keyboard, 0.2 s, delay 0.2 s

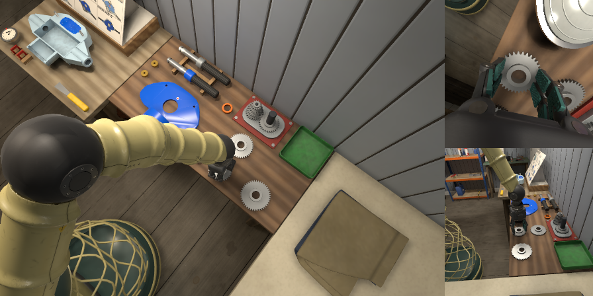R -3 1001 241, 0 100 0, 41 0 91, 61. Camera 1030, 0 95 30, 100 0 0

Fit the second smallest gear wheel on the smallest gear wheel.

> f1 x40
